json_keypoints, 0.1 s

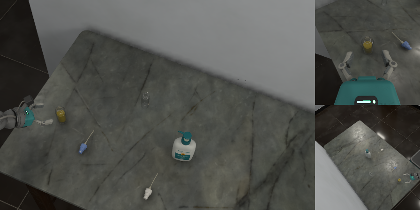R 776 -65 88, 71 -50 -49, -57 -82 0, 64. Camera 210 -633 1379, 50 15 -85, 38 -92 7
{"arm": {"points": [690.1, -4.8, 145.9, 800.0, -30.7, 87.4, 751.9, -99.3, 87.6]}}

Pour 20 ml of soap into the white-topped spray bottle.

{"arm": {"points": [688.3, -4.7, 119.8, 799.1, -31.1, 63.5, 751.0, -99.8, 63.5]}}
